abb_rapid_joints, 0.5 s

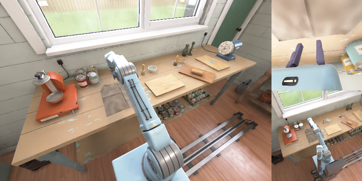R joints -1 60 -2 48 -23 84 -28, 755 -1 962, 2 -1 -100, -5 100 -1, 40. Torso joints 535. Base. Camera 13 149 1526, 64 -31 -70, -43 -90 0
MoveAbsJ [-0.8,60.0,-2.1,47.7,-23.0,84.4,-27.7], vmax, fine, tool0;
g_MoveTo 39.8;
Set_torso [535.0];
Set_base [0.0,0.0,0.0];

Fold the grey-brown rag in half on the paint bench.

MoveAbsJ [-9.1,61.6,-6.8,44.5,-19.9,88.3,-2.9], vmax, fine, tool0;
g_MoveTo 40.3;
Set_base [0.0,-0.2,0.0];
